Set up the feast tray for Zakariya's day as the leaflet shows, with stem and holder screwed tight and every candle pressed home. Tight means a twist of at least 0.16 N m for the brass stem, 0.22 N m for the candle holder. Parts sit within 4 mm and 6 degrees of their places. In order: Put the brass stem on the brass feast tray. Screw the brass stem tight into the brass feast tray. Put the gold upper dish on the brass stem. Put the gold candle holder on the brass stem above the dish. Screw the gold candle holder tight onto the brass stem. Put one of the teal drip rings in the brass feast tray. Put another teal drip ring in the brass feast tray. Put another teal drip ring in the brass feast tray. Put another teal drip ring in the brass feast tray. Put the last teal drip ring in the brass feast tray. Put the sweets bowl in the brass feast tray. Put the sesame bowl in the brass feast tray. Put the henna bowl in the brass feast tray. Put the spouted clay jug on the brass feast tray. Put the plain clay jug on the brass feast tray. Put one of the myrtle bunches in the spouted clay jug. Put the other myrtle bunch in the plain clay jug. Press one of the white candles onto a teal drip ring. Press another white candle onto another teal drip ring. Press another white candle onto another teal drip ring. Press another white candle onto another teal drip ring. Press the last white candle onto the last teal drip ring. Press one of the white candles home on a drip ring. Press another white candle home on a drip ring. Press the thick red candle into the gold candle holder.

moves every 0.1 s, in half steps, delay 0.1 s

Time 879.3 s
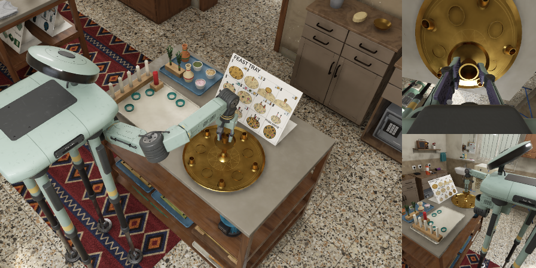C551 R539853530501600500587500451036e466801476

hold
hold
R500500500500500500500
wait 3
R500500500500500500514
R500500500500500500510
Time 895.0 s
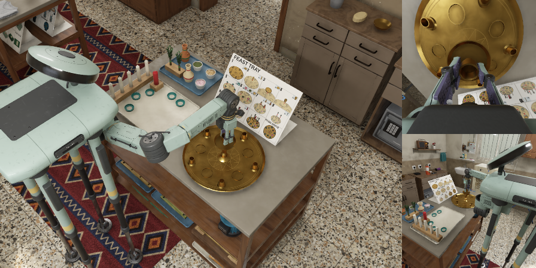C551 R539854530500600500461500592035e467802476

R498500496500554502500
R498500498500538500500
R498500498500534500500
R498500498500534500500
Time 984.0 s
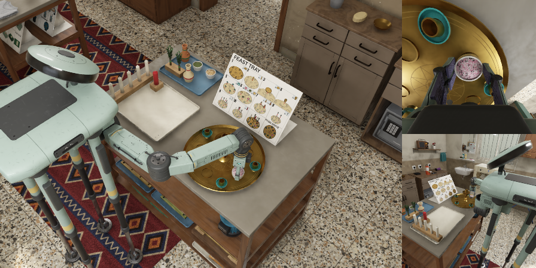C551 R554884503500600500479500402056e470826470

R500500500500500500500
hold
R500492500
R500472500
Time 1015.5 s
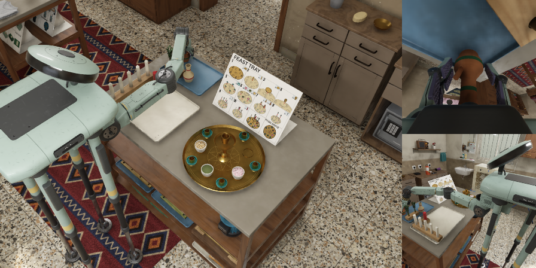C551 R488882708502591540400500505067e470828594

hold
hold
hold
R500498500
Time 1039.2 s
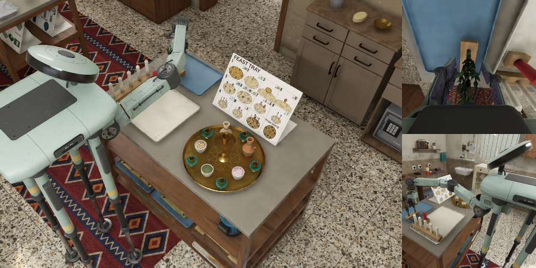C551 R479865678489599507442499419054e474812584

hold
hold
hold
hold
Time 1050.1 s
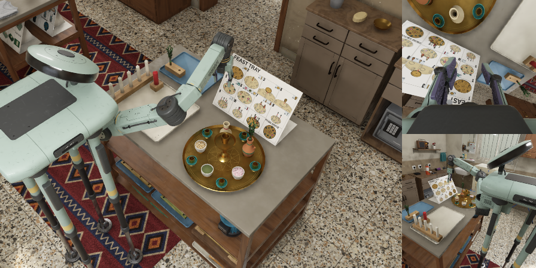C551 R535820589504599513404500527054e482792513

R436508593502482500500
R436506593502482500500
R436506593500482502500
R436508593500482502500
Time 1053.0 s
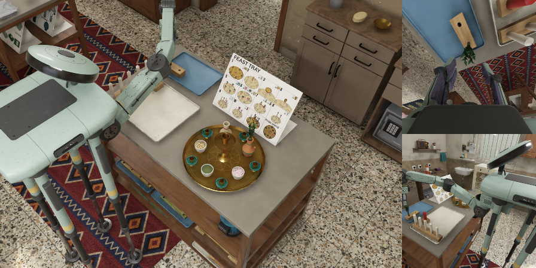C551 R467845689494599513407500463054e463806594

R502572500
R500568500
R498558500
R500540500
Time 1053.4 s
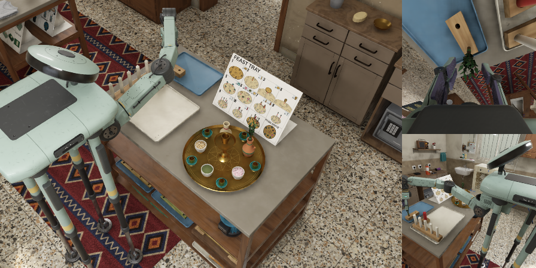C551 R468859689495599513407500463054e468812592

R500526498
R500512500
hold
R500500500
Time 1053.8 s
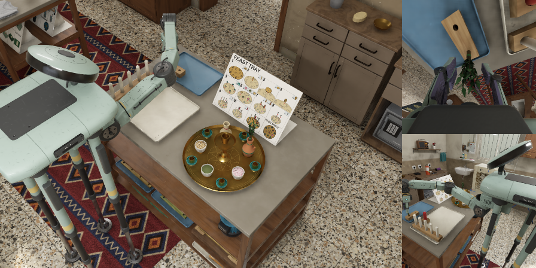C551 R468865689495599513407500463054e469815592

hold
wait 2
R500500500500500500475
hold
hold
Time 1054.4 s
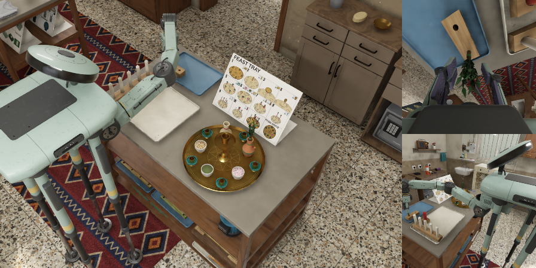C551 R468865689494599513407500463050e469815592

hold
hold
hold
hold
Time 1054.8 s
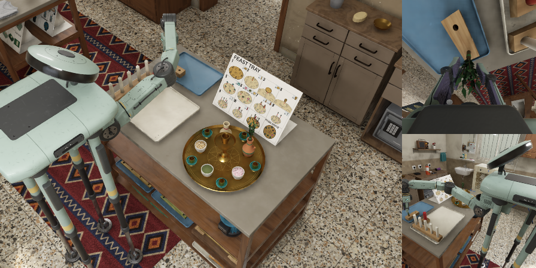C551 R467865689494599513407499463037e469815592

hold
R500488500500500498500
R500468500
R500442500
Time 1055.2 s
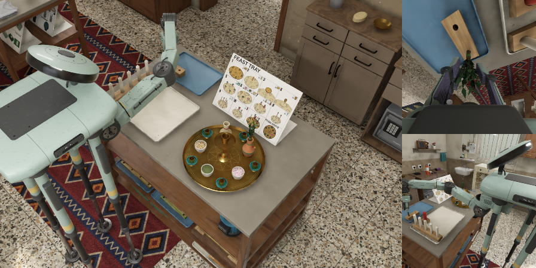C551 R467864689495599513407500463037e469815592

R500420500
R507414489
R519420467500496500500
R535436443500492500500
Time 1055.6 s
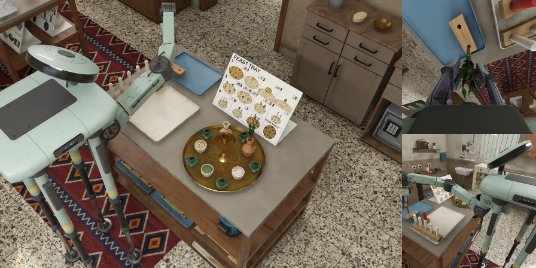C551 R468847687495599513407500463037e466808592

R546450423500490500500
R551462412498488502500
R554470406498486502500
R554474404498486500500
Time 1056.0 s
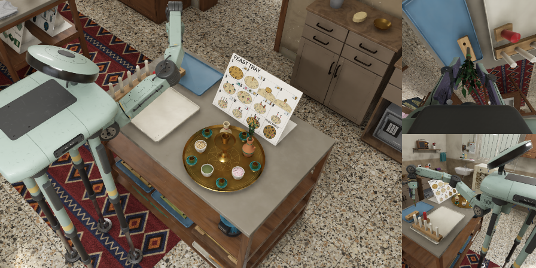C551 R478837671494599513411501455036e474802578

R556476400498488500500
R554480404498488502500
R556482402498486502500
R556482402500486502500
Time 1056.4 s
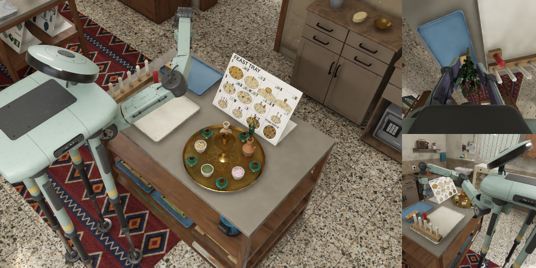C551 R490832650493599512415501447036e483799559

R556484402500488500500
R556486402498488500500
R556486404498486500500
R558486400498486502500
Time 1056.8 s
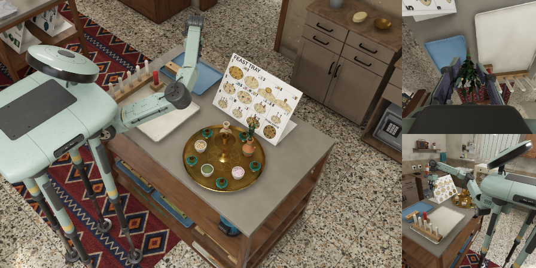C551 R502828629492599512421501439036e487799541

R556488402498488502500
R558488402498488500500
R558488402498486500500
R556488402500486500500
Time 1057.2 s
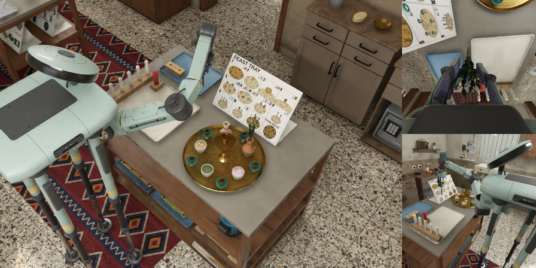C551 R514825608491599510427500432036e488801526

R556492402500488500500
R558494400498488500500
R556494404498486500500e489494457
R556498404498486500500e482480454
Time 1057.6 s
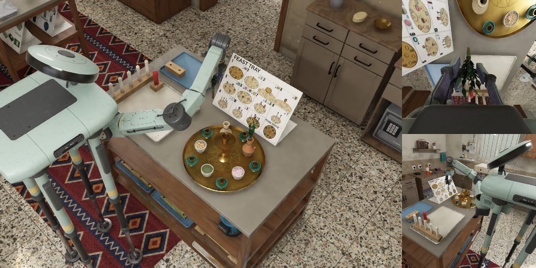C551 R526823586489599510434500425036e487802514

R556504404500488498500e483486459
R551514410500490498500e493504465
R547526419498492500500e496516470
R530540446e500520474
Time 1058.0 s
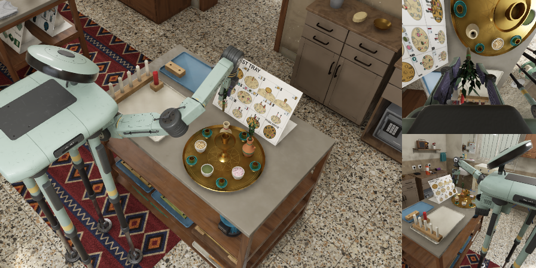C551 R538825566489599509441501419036e484801505

R516552471e498522474
R507552491500498498500e496512478
R502538498e493500483
R500520500500500500500e497498492
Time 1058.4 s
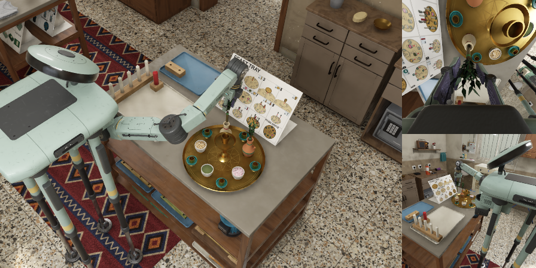C551 R541836560489599508443500418036e483805500

Re498500498
hold
R500500500
hold
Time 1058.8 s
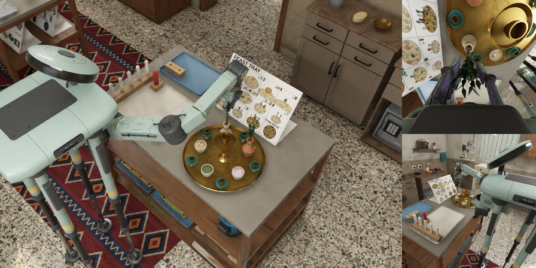C551 R541837560489599508442500418036e483804499

hold
hold
hold
R500502500
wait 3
R498502498
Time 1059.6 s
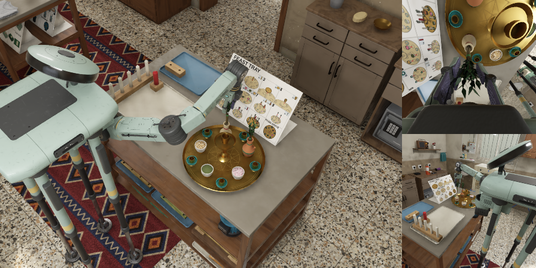C551 R541838560489599508442500418036e483805499

R498506498
R498516498
R498528500
R500538500
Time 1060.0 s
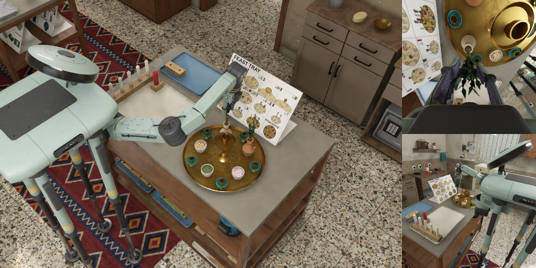C551 R541840560489599508442500418036e483805498

R500540500
R500534500
R500530500
R500524500
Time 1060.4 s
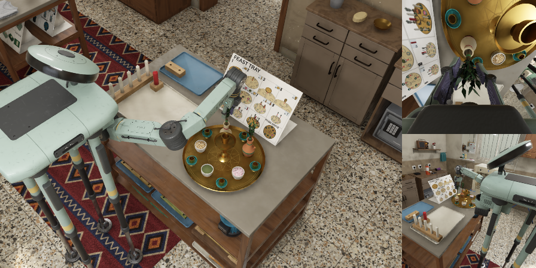C551 R541848560489599508442500418036e483809496

R500514500
R500506500
hold
hold
R500500500500500500515
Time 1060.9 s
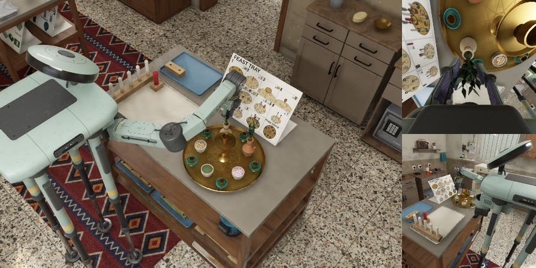C551 R541851560489599508442500418036e483811495

R500500500500500500510
hold
hold
R500490500
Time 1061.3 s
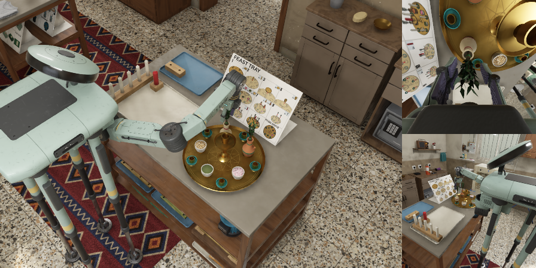C551 R541851560489599508442500418049e483811495

R500470500
R500442500
R500416500
R498406502
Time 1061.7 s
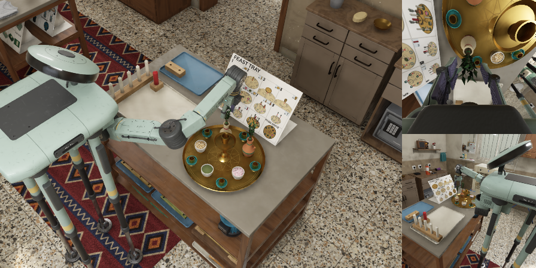C551 R541842560489599508442500418050e483808496

R498410504
R483428511
R458444529
R434462543
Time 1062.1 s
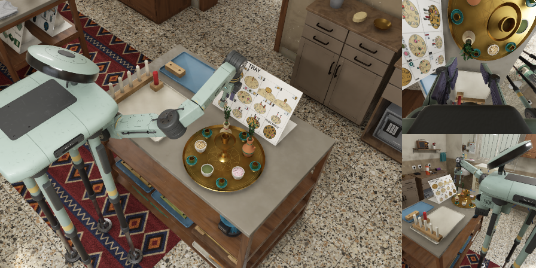C551 R538824562489599508442500418049e482799502

R419478554
R411492561e487480491
R407498563
R409502561498500500500
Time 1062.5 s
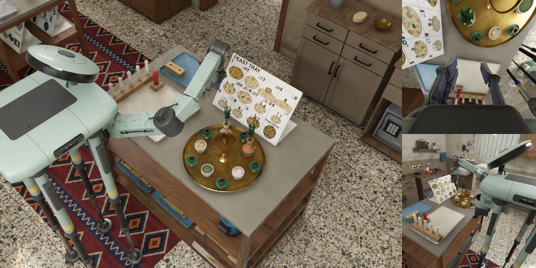C551 R521820574490599507442500418050e479794501

R409506561498500498500
R409508561498500498500
R409510561498500498500e506496521
R409510561e514504531
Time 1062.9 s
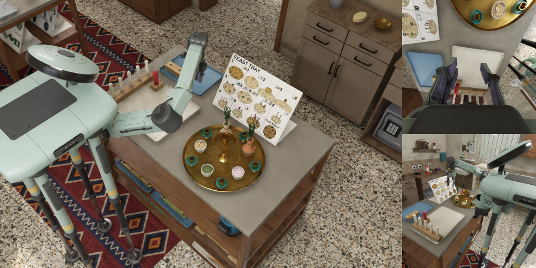C551 R501821587492600505442500418050e478791502

R409512561498500498500e511498537
R407512563498500498500e516502547
R411512561498500498500e520506554
R409514563498500498500e515502561
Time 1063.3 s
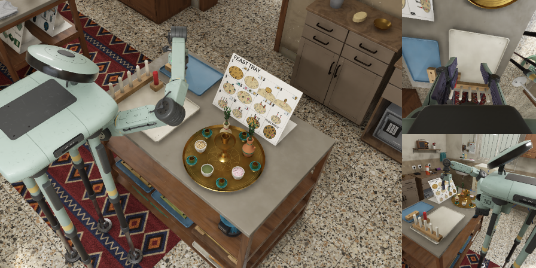C551 R481824600495600504442500418050e480790510

R409514561498500498500e516508572
R411514559498500498500e510504573
R411516561498500498500e507504583
R411516559498500498500e505506589
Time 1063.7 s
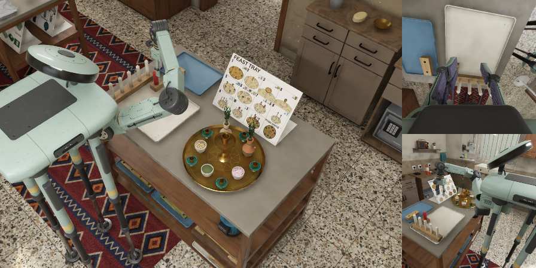C551 R462827613497600502442500418050e483791526

R409518561498500498500e497502592
R409520561500500498500e494512598
R409520561500500498500e486510599
R413522559e478504593
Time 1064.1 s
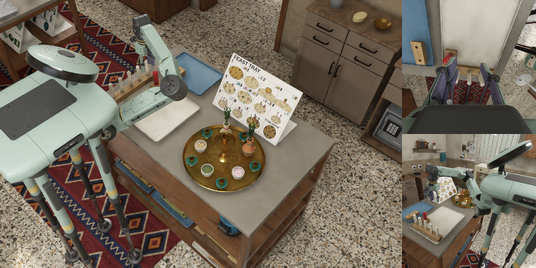C551 R442831626500600500442500418050e483792546

R411526561e478518599
R415532557e476524594
R419540554
R436546543
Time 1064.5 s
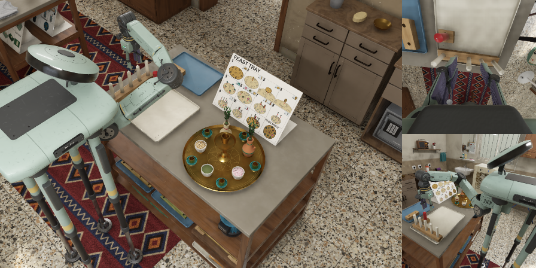C551 R424837639500600499442500418050e478795567

R456550529
R479546516
R494534505
R498520502
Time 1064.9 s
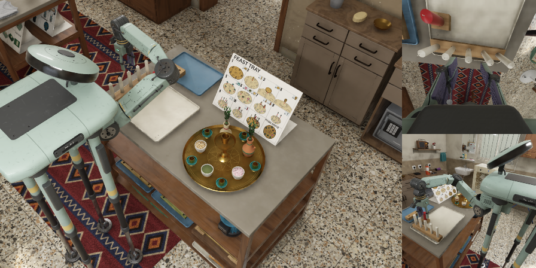C551 R415847644500600500442500418050e474798577

R500508500
hold
hold
hold
R502514500500500500481
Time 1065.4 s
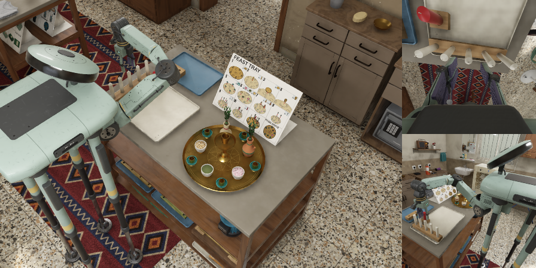C551 R415849644500600500442500418050e474799577

R502532500
R502550500
R500560500
R500556500
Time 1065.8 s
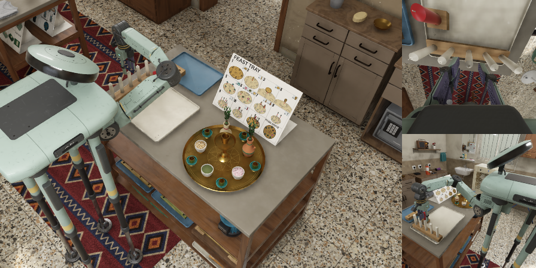C551 R416855644500600500442500418036e475802577

R500546500
R500534500
R500522498
R500510500
